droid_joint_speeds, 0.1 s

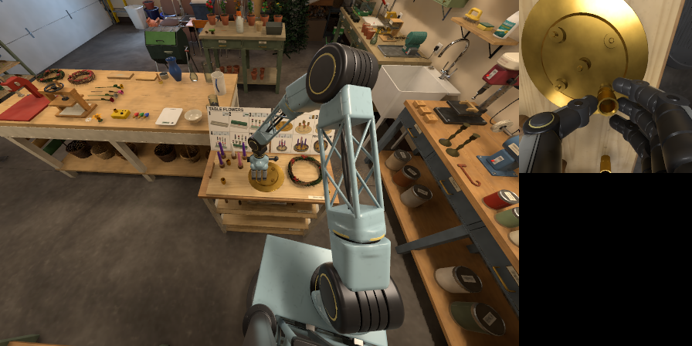R joints -18 50 22 108 -35 29 -129, 578 359 98, 0 0 -100, -97 -23 0, 23, tips 0 -22 176, 30 18 177, 0 25 179, -30 17 177. Torso joints 705. Camera 9 220 965, 55 13 -83, 23 -97 0

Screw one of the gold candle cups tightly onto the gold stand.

[-0.03, 0.05, -0.04, -0.01, -0.03, -0.05, 0.03, 0.95, 0.000, -0.008, 0.009, 0.000, 0.000, 0.000, 0.000, 0.000, 0.000, 0.000, 0.000, 0.000, 0.000]
